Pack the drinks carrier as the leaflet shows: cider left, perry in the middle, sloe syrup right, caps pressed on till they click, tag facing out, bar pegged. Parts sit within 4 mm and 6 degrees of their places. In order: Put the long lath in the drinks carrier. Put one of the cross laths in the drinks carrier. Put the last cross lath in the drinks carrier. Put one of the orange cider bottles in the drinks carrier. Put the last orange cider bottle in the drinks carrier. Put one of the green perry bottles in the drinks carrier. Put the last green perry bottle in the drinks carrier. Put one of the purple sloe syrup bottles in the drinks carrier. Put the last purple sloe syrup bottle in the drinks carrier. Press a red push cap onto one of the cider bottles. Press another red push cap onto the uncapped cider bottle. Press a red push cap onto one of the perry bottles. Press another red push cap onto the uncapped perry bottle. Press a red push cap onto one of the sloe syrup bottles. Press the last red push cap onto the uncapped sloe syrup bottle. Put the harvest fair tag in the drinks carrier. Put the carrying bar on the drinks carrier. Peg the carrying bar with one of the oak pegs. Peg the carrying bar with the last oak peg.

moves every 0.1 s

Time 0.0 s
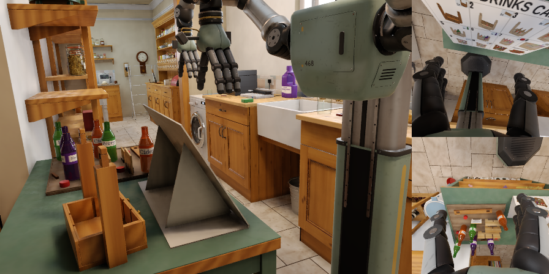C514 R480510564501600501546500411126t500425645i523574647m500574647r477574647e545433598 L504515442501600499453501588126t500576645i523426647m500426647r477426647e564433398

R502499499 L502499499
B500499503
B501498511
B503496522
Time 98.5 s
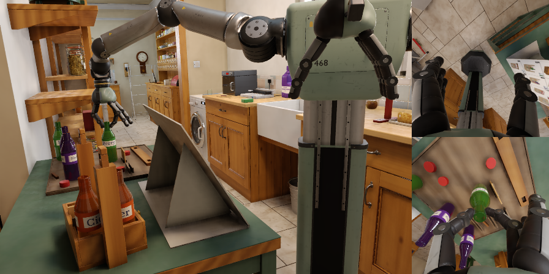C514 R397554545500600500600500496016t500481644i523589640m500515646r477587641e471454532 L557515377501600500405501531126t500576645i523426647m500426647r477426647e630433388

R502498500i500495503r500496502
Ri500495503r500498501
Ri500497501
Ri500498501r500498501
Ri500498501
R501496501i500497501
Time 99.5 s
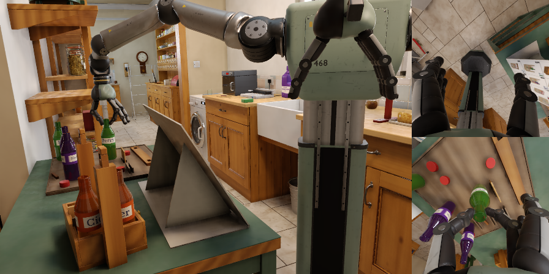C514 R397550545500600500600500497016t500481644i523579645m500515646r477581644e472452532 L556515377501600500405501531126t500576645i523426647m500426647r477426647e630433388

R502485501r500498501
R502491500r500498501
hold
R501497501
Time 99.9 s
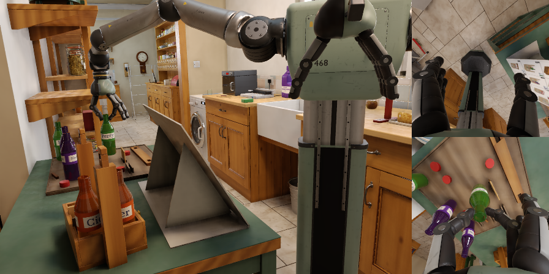C514 R397547545500600500600500496016t500481644i523578645m500515646r477578645e472450531 L557515377501600500405501531126t500576645i523426647m500426647r477426647e630433388

hold
hold
R502495487
R501493473500498501500
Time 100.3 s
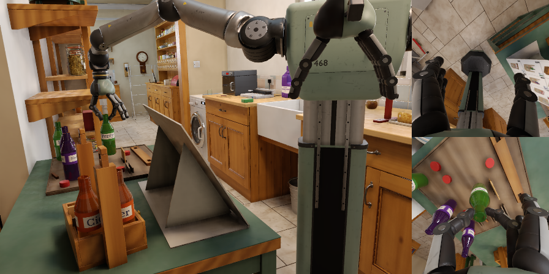C514 R397546543500600500600500496016t500481644i523578645m500515646r477578645e472449531 L557515378501600500405501530126t500576645i523426647m500426647r477426647e630433388

R501491461501497500500
R500490453500496500500
R500490450500495500500
R500489450500495500500
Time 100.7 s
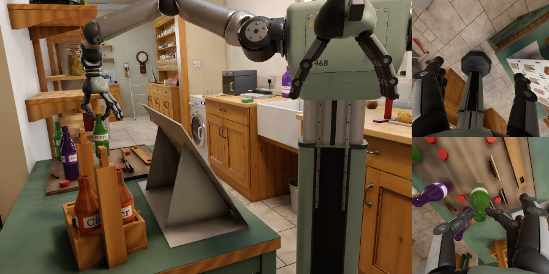C514 R397543523500600501600500502016t500481644i523578645m500515646r477578645e472445526 L557515377501600500405501530126t500576645i523426647m500426647r477426647e630433388

R500489449499495500500
R500490450499495500500
R500490450500494499500
R500490450500494499500
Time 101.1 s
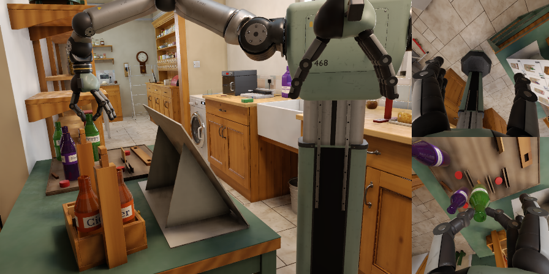C514 R397539501500600501599500511016t500481644i523578645m500515646r477578645e469443517 L557515378501600500405501531126t500576645i523426647m500426647r477426647e630433388

R499490448499494500500
R500489449499494500500
R500489451499494500500
R500489451500494500500
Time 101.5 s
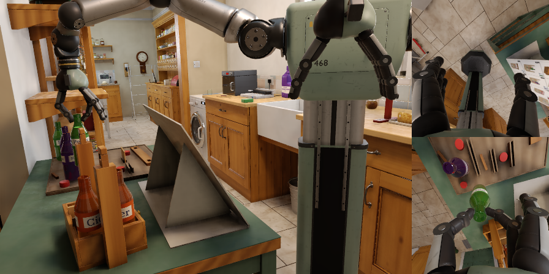C514 R397536478501600500598499520016t500481644i523578645m500515646r477578645e467442505 L557515377501600500405501531126t500576645i523426647m500426647r477426647e630433388

R500489450500494500500
R499488449499494500500
R499488450499494500500
R500489450499494500500
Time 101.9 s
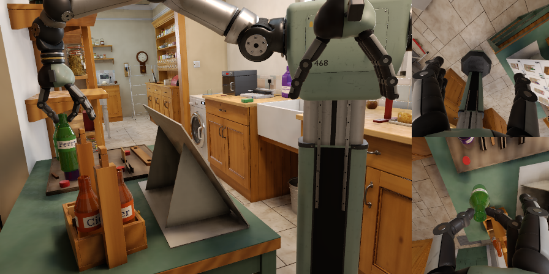C514 R396532455502600501596498529016t500481644i523578645m500515646r477578645e466441488 L557515377501600500405501531126t500576645i523426647m500426647r477426647e630433388

R501490451499494500500
R502489451499494500500
R506490450500494500500
R512491450500494501500
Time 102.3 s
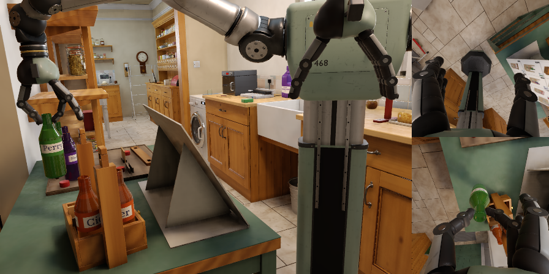C514 R397529433502600501593498537016t500481644i523578645m500515646r477578645e468443469 L556515377501600500405501531126t500576645i523426647m500426647r477426647e630433388

R520492453499494501500
R528492457499495500500
R535494463499495500500
R540496467500495500500
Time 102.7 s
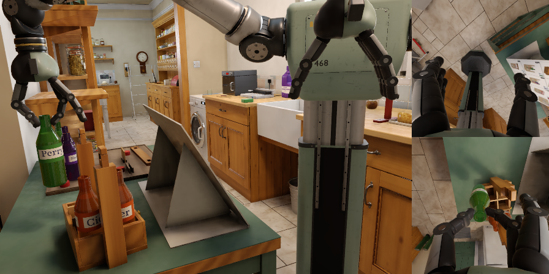C514 R409527414501600501589498545016t500481644i523578645m500515646r477578645e472440462 L557515377501600500405501531126t500576645i523426647m500426647r477426647e630433388

R542496470500495500500
R541497472500496500500
R534500477500497500500
R526504483499497499500
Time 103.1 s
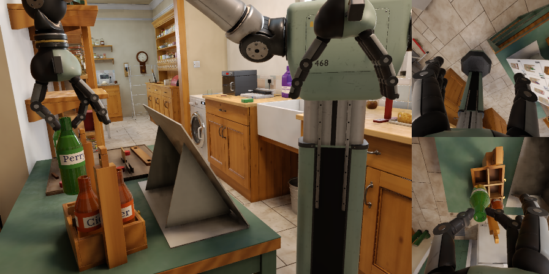C514 R425528402501600502586498550016t500481644i523578645m500515646r477578645e476435460 L557515377501600500405501531126t500576645i523426647m500426647r477426647e630433388

R515511491e495509496
R506515498
R502510501500500500500
hold
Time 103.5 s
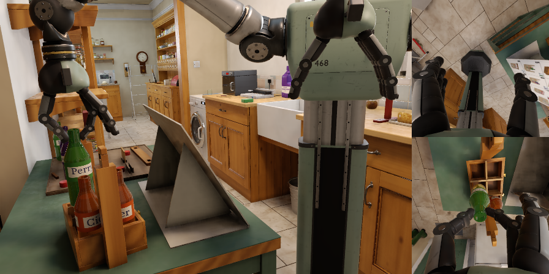C514 R429534399502600501586497552016t500481644i523578645m500515646r477578645e474438460 L556515377501600500405501531126t500576645i523426647m500426647r477426647e630433388

hold
hold
hold
hold
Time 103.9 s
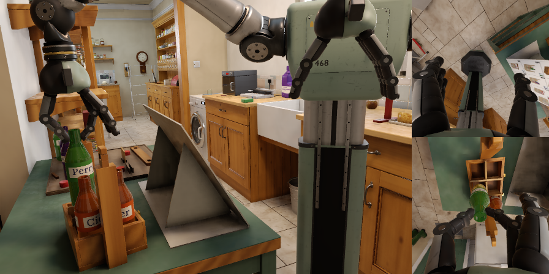C514 R429534399502600501586498552016t500481644i523578645m500515646r477578645e474438460 L557515377501600500405501530126t500576645i523426647m500426647r477426647e630433388

hold
hold
hold
hold
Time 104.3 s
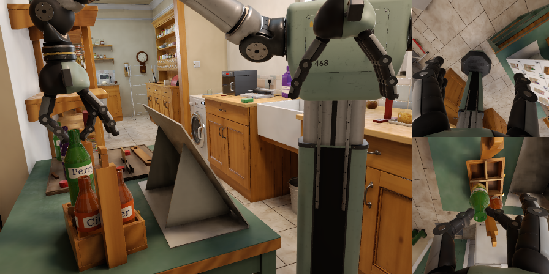C514 R429534399502600501586497552016t500481644i523578645m500515646r477578645e474438460 L556515377501600500405501531126t500576645i523426647m500426647r477426647e630433388

hold
R501503502
R500510502
R501513501
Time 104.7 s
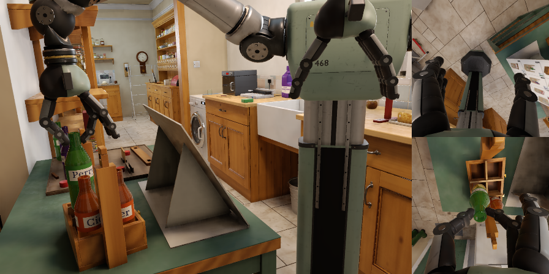C514 R429536400502600501586498552016t500481644i523578645m500515646r477578645e473439460 L557515377501600500405501530126t500576645i523426647m500426647r477426647e630433388

R502512501
R502506501
hold
hold
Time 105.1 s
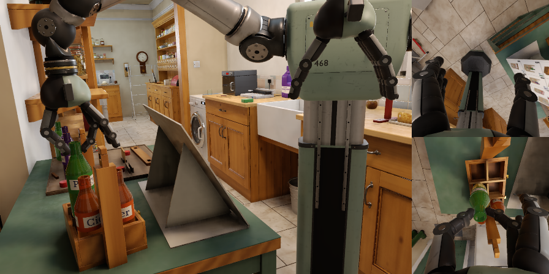C514 R429540399502600501586497552016t500481644i523578645m500515646r477578645e472441460 L556515377501600500405501531126t500576645i523426647m500426647r477426647e630433388

hold
R502508501
R502518501
R502524501
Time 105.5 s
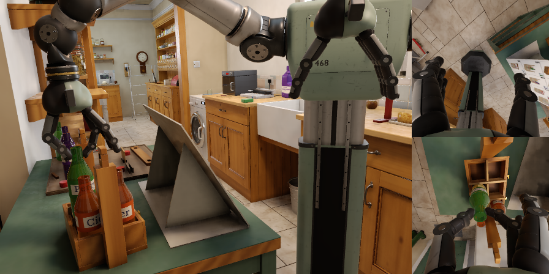C514 R429545400502600501586497552016t500481644i523578645m500515646r477578645e471443459 L557515377501600500405501531126t500576645i523426647m500426647r477426647e630433388

R501523501
R502520501
R502515501
R502507501
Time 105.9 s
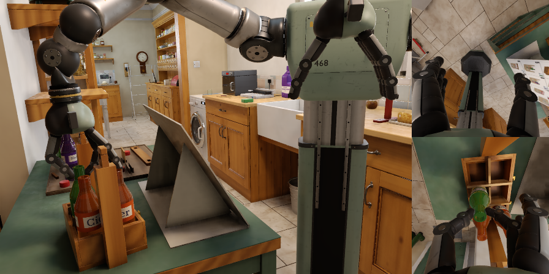C514 R429555399502600501585497552016t500481644i523578645m500515646r477578645e469448458 L556515377501600500405501531126t500576645i523426647m500426647r477426647e630433388

hold
R502499501
hold
R501500501t500514495m500480491
R501499501t500505499m500493498
Rt500499500m500500501
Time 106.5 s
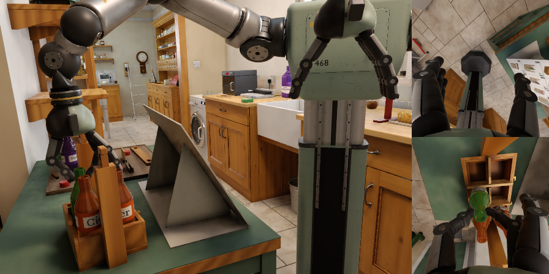C514 R429555399502600501585498552019t500480644i523578645m500517647r477578645e469449458 L557515377501600500405501531126t500576645i523426647m500426647r477426647e630433388

R502498501m500501500
Rt500499500
R501498501m500500499
R501497501t500497499m500502499
Rt500492500i500508496m500508500r500508496
Rt500491500i500514492m500510500r500514492
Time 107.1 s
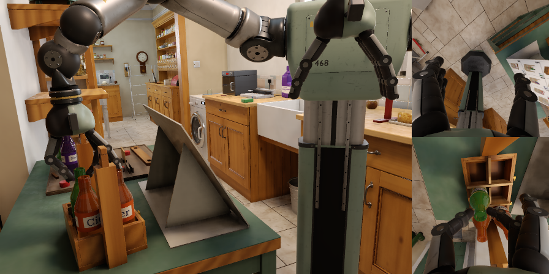C514 R429554400502600501585498552025t500477644i523579645m500520646r477579644e469448458 L557515377501600500405501531126t500576645i523426647m500426647r477426647e630433388

Rt500495501i500516491m500507501r500514492
Ri500515490m500503500r500513491
R502497501i500511491r500511492
R502487502i500505495r500509493
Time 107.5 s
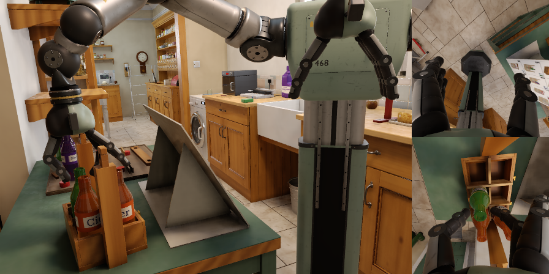C514 R429554400502600501585498552037t500472645i523597634m500527646r477596634e469448458 L557515377501600500405501531126t500576645i523426647m500426647r477426647e630433388

R502477504i500505495
R503474512r500503497
R504478521i500506495
R503485526
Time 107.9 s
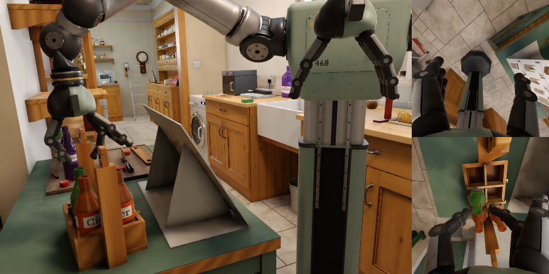C514 R429545404502600501586498552037t500472645i523598633m500527646r477601630e470442464 L557515377501600500405501531126t500576645i523426647m500426647r477426647e630433388

R502493526i500503497
R502504518i500502498
R502511508
R502509503
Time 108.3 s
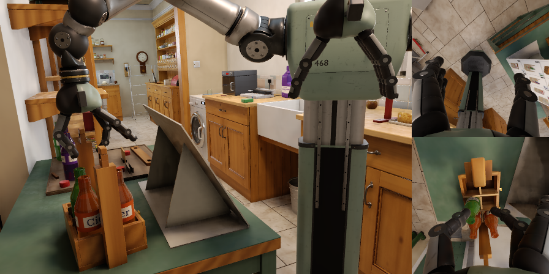C514 R429546412502600501586498552037t500472645i523601630m500527646r477602629e468441471 L557515378501600500405501531126t500576645i523426647m500426647r477426647e630433388

Ri500501499
hold
hold
hold
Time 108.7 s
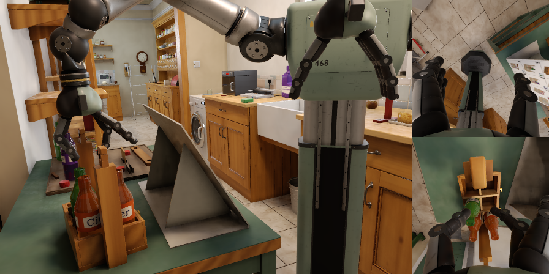C514 R430547412502600501586498552037t500472645i523602629m500527646r477602629e468442471 L557515377501600500405501530126t500576645i523426647m500426647r477426647e630433388

hold
B498499502
B492494508
B483487516
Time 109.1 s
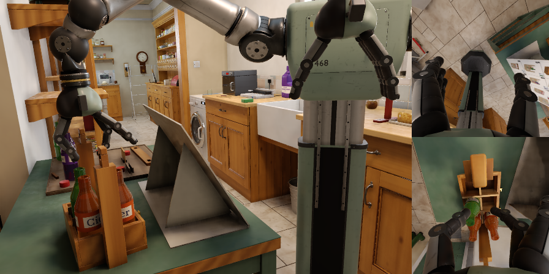C514 R430547411502600501585497553037t500472645i523602629m500527646r477602629e468442471 L557515378501600500404501530126t500576645i523426647m500426647r477426647e631433390

B474480525
B466475532
B459469538
B455464543
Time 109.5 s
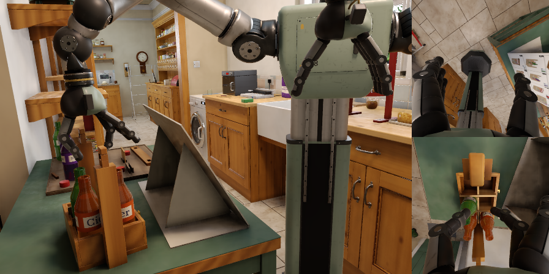C514 R432547413502600501580498560037t500472645i523602629m500527646r477602629e464442476 L562515391501600500402501521126t500576645i523426647m500426647r477426647e633432410

B452461547
B449459550
B448459551
B449460549
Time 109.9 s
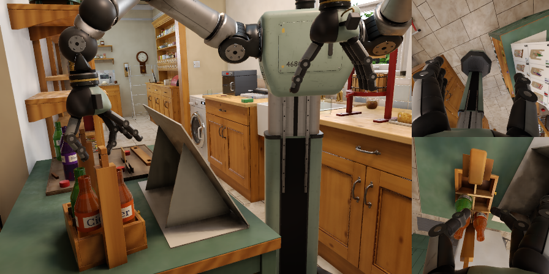C514 R434547414502600502570497571037t500472645i523602629m500527646r477602629e457442480 L566515412501600500400501506126t500576645i523426647m500426647r477426647e634433441

B451461547
B455464543
B460468539
B467474532
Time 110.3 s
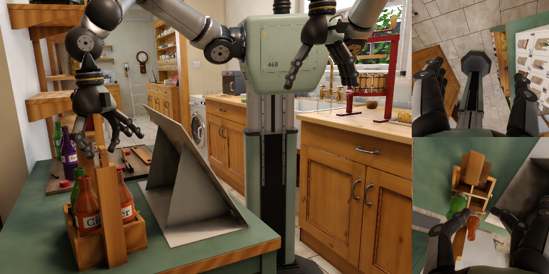C514 R435547416502600502560498580037t500472645i523602629m500527646r477602629e450442484 L566515432501600500400501493126t500576645i523426647m500426647r477426647e631433469

B474480525
B482487517
B491494509
hold
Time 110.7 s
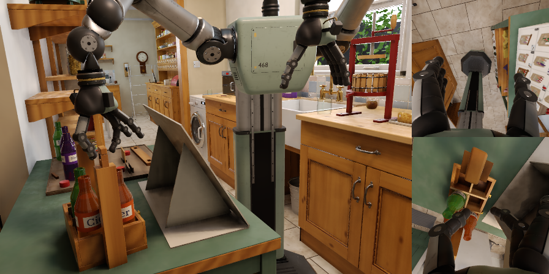C514 R436547417502600502555498583037t500472645i523602629m500527646r477602629e447442485 L566515440501600500401501487126t500576645i523426647m500426647r477426647e628433480

hold
hold
hold
hold
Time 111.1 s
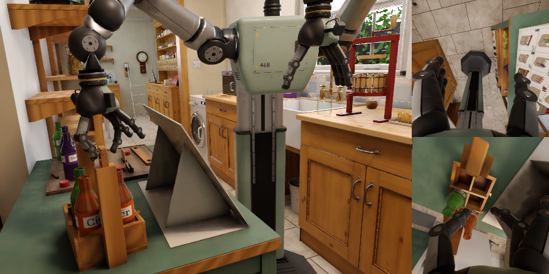C514 R437547416501600502555497583037t500472645i523602629m500527646r477602629e447442486 L567515439501600501401501487126t500576645i523426647m500426647r477426647e628433480

hold
hold
hold
hold
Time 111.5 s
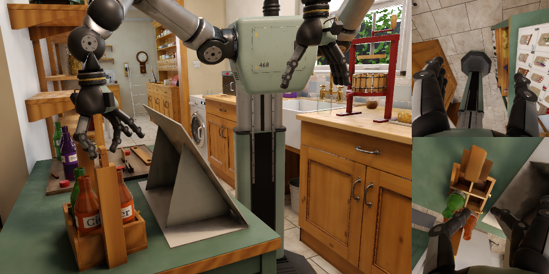C514 R437547416502600502555498583037t500472645i523602629m500527646r477602629e447442486 L566515439501600501401501487126t500576645i523426647m500426647r477426647e628433480

R501496501500501500500t500499500
R501485502500504500500t500498500m500502500
R500471503500509500500
R499459505500513500500
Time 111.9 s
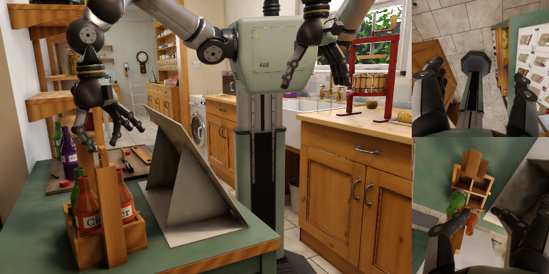C514 R436541416502600502561497579039t500471645i523602629m500528646r477602629e447439487 L566515439501600501401501487126t500576645i523426647m500426647r477426647e628433480

R497453509500516500500
R492460518500517500500
R485472528500518500500
R477487539500520500500
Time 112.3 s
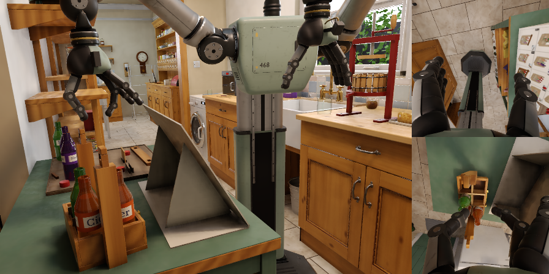C514 R432524423502600501579498561040t500470645i523602629m500529646r477602629e445433497 L567515439501600501401501487126t500576645i523426647m500426647r477426647e628433480

R472498547501522500500
R470503551501524500500e479508539
R469504552501526501500e484504540
R470505551501527501500e490501538
